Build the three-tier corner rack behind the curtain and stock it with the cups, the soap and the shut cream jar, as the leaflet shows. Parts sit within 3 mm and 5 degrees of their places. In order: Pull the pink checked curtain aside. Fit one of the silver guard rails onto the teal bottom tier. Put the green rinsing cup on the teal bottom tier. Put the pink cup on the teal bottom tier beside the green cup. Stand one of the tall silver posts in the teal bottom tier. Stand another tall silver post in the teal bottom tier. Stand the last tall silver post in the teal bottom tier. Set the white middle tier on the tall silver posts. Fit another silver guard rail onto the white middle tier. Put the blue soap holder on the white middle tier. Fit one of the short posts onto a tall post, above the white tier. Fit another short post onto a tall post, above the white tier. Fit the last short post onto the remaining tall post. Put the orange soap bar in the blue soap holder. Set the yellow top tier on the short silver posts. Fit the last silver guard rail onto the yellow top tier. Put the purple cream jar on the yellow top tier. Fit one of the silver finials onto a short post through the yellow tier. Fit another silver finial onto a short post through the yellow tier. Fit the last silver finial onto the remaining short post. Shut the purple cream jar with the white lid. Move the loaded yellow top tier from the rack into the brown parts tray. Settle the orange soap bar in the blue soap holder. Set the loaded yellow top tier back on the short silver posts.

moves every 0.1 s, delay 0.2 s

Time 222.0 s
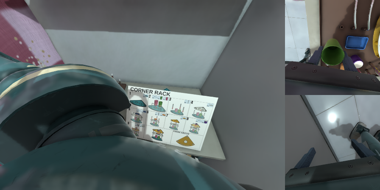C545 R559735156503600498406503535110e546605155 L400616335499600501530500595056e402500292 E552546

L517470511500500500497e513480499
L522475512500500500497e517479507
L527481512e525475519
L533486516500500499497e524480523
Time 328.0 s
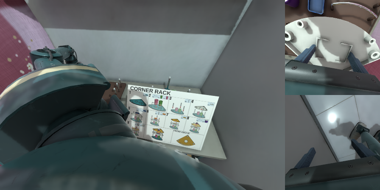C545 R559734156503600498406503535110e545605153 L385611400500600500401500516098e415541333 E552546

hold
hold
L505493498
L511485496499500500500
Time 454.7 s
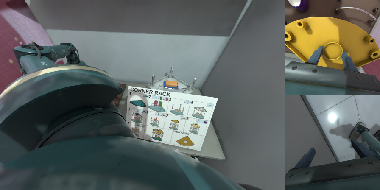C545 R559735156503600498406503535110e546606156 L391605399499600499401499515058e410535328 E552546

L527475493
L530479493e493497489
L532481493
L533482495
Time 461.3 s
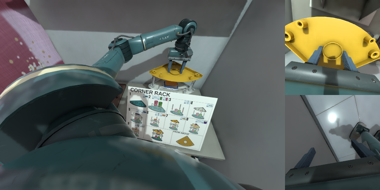C545 R559735156503600498406503535110e547606156 L549576373500600499401500516058e478538354 E552546

L500502499
L500503499
L501504499
hold
L500500500500500500500
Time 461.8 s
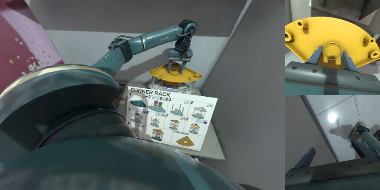C545 R559735156503600498406503535110e547606157 L549577373500600500401500516058e478538354 E552546

L501499499
hold
hold
hold
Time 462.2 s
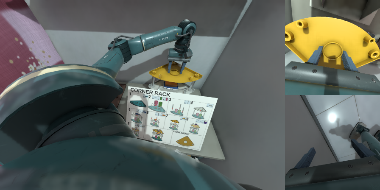C545 R559735156503600498406503535110e547606156 L549577373500600500401500516058e477539354 E552546

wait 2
L501500499499500500500
L500500499
L500501499
L500502499
hold
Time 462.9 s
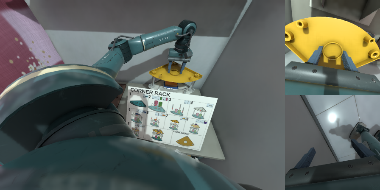C545 R559735156503600498406503535110e547606156 L549577373500600500401500516058e478539354 E552546

L500502499
L499503499
L499502500
hold
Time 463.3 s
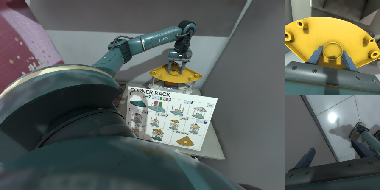C545 R559735156503600498406503535110e547606156 L549577373500600500401500516058e477539354 E552546

L500500501
hold
L500501500
L501501499
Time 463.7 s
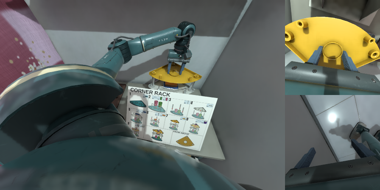C545 R559735156503600498406503535110e547606156 L549578373500600499401500516058e477539354 E552546

L501501499
L501502500
L501502500
L501503500
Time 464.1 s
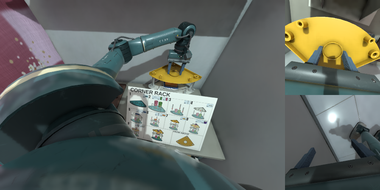C545 R559735156503600498406503535110e547606157 L549579373499600499401500516058e478539354 E552546

L501504500
hold
L500500500500500500500
hold
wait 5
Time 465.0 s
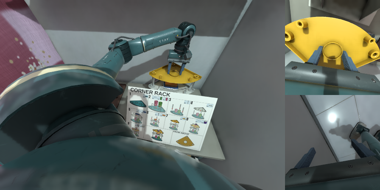C545 R559735156503600498406503535110e547606156 L549579373499600499401500516058e478539354 E552546

L501502499
L500503499
L500506499
L500508500
L500510500
L500512500
L500514499
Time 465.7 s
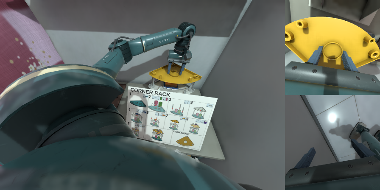C545 R559735156503600498406503535110e547606157 L549579373499600500401500516058e478539355 E552546

L500516499
L500501501
L500501500499500500500
L500501500
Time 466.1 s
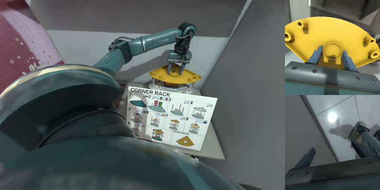C545 R559736156503600499406503535110e547606157 L549579374500600500401500516058e478540355 E552546

hold
hold
hold
L500500500
hold
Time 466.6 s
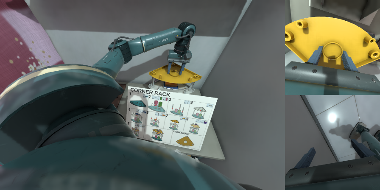C545 R559735156503600498406503535110e547606156 L549579373500600500401500516058e478539354 E552546

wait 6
L500500500500500500517
hold
hold
hold
hold
hold
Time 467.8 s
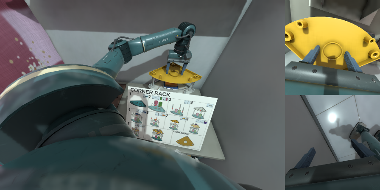C545 R559735156503600498406503535110e547606156 L549579373500600500401500516075e478539354 E552546

L500491499
L500481499
L500474499500503500500
L500473498499506500500e503485500
L500479497499512500500e500484500
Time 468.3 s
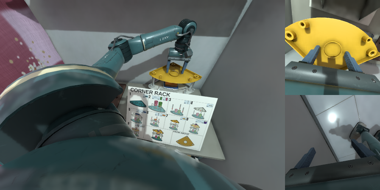C545 R559735156503600498406503535110e547606156 L549575373500600500401500516075e478538354 E552546

L499487497500516500500
L499491497500518500500
L499491497500519500500e498492500
L499491497500519500500e497488500
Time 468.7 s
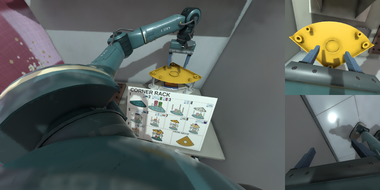C545 R559736156503600498406503535110e547606157 L549566372500600499405500532075e479533354 E552546

Re498500498 L498491497500519500500
L498492497500519500500
L498492496500519500500
L499492496500518500500e497492499
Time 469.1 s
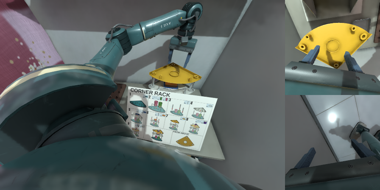C545 R559736156503600498406503534110e547606157 L548562371499600499418500557075e478529354 E552546

L500493496500518500500e497488499
L499493496500519499500
L499495496500519500500
L498496497500518500500
